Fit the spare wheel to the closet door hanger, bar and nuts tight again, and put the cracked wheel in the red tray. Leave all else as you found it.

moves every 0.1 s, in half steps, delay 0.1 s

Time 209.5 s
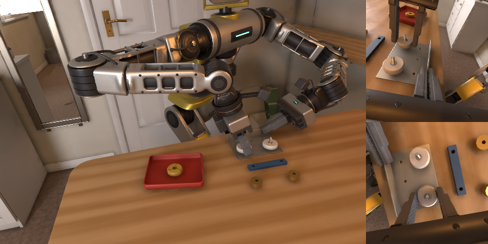C530 R533599378532595505517500401038e443542381 L548598397412545485483500599002e628575470

R500504498
R500504500
hold
R500500500
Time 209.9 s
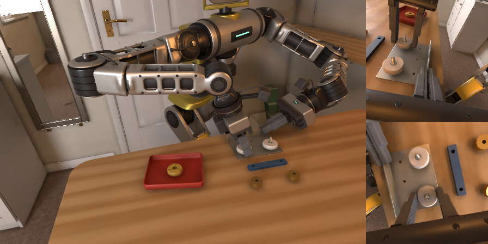C530 R533600378532594505517500401038e443542381 L548598397412545485483500599003e628575470

hold
hold
hold
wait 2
R500500500500500500515
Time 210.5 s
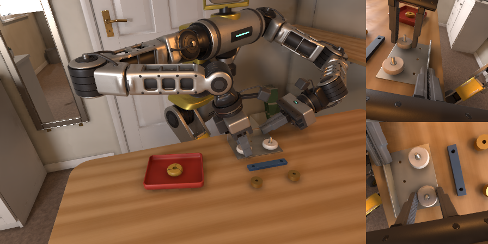C530 R533600378532595505517500401038e443543381 L548598397412545485483500599002e628575470

R500500500500500500512
hold
hold
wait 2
R500496500
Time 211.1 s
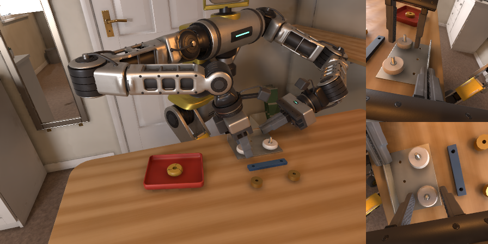C530 R533600378532595505517500401050e443543381 L548598397412545485483500599002e628575470

R500490500500500502500
R500484500
R500482500500500502500
R498480500500500504500
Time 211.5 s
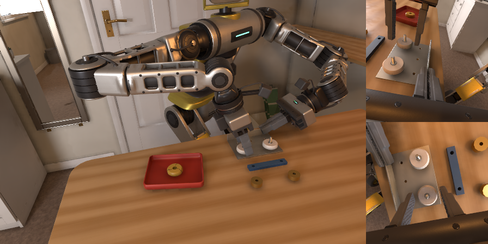C530 R533597378531595505517500401050e443544381 L548598396412545485483500599002e628575470

R500480500
R500484500500500502500
R498490500
R500494500500500502500
